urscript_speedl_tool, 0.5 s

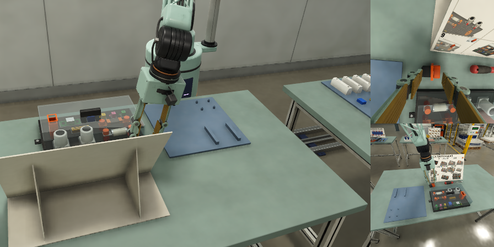R -61 734 978, -20 98 -1, -92 -19 -35, 57. Base. Camera 1617, 5 56 83, 100 -10 0

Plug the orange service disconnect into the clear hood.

speedl(in_tool([0.001, 0.031, 0.008, 0.20, -0.47, 0.63]), a=5)
rq_move(173)
set_base([0.000, 0.000, 0.000])
